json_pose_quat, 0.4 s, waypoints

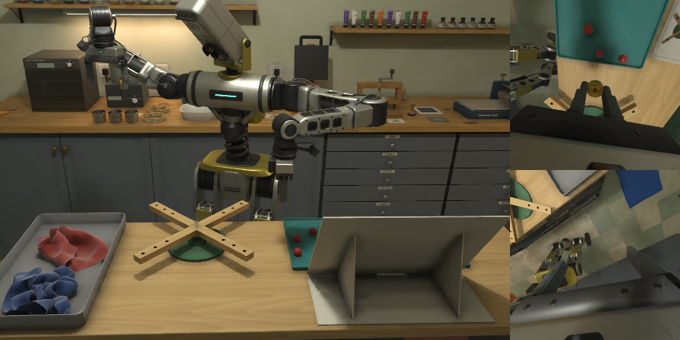R 251 -353 408, 0 0 -100, 0 -100 0, 110. L 381 261 159, -1 0 -100, 98 21 -1, 27. Base. Camera 1553 485 761, -88 -23 -40, -26 97 1
{"right": {"position": [0.251, -0.353, 0.408], "rotation": [0.000, 1.000, 0.000, 0.000], "gripper": 0.110}, "left": {"position": [0.381, 0.261, 0.159], "rotation": [0.003, -0.627, -0.779, 0.001], "gripper": 0.027}, "base": [0.000, 0.000, 0.000]}

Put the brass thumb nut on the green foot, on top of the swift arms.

{"left": {"position": [0.434, 0.121, 0.138], "rotation": [0.001, -0.633, -0.774, 0.000], "gripper": 0.000}}
